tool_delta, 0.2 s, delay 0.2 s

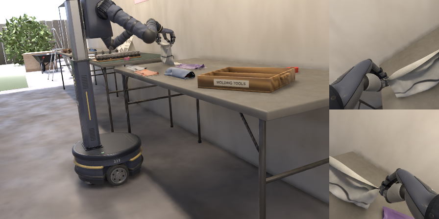R 38 109 2455, 24 94 23, 86 -32 40, 0, tips 16 45 122, 21 53 124, 4 55 125, -13 50 122, -27 51 109. L -55 110 2658, 33 94 4, -86 32 -40, 0, tips 15 -40 126, 21 -53 126, 3 -49 127, -13 -47 122, -27 -49 109. Base. Camera 1086, -2 25 97, 100 8 0

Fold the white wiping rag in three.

R500498502501500500501t501509497i499494498m500495497r500500500l500500500 L500503501500500500500t502478491i499513495m501507496r500499500l500499500 B500500500
